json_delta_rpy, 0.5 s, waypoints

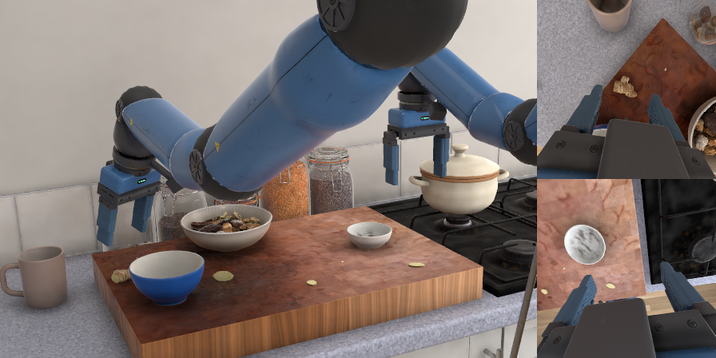R 683 -216 194, 0 0 -100, 0 -100 0, 94. L 768 315 152, 28 16 -95, 50 -87 0, 67. Camera -426 534 558, 89 -37 -27, -39 -92 -4

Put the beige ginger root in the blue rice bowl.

{"right": {"position": {"x": -0.4, "y": -0.2, "z": -19.1}}, "left": {"position": {"x": -0.2, "y": -0.3, "z": -19.9}}}
